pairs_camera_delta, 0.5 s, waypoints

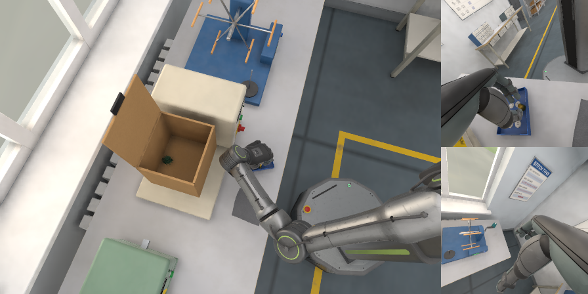R 423 -635 524, 0 35 94, -46 -83 31, 114, tips 18 -13 147, 25 124 148, 5 125 149, -15 125 145, -33 123 122. L 165 70 1177, 7 33 94, -87 48 -11, 22, tips 18 -36 147, 28 -76 149, 7 -76 149, -12 -47 75, -25 -47 67. Camera 1148, 1 -35 -94

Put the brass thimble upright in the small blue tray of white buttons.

R: position x=+0 y=+0 z=+0 rotation rx=+0.0 ry=-0.1 rz=+0.0 | L: position x=+23 y=-10 z=-79 rotation rx=+0.0 ry=+0.1 rz=+0.0 grip=+8 thumb thumb_x=+0 thumb_y=+4 thumb_z=+0 index index_x=+0 index_y=-4 index_z=+0 middle middle_x=+0 middle_y=-4 middle_z=+0 ring ring_x=+0 ring_y=+0 ring_z=+3 little little_x=+0 little_y=+1 little_z=+4
